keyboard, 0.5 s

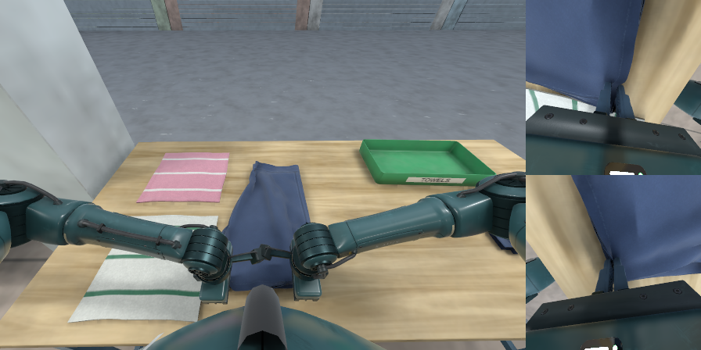R 84 531 203, -2 99 10, 0 -10 99, 4. L -91 530 200, 1 99 13, -1 13 -99, 10. Base. Head 0 42. Camera 1347, 0 67 74, 100 0 0

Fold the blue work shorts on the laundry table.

R> r21 w12 z2 L> d1 r18 w13 x5
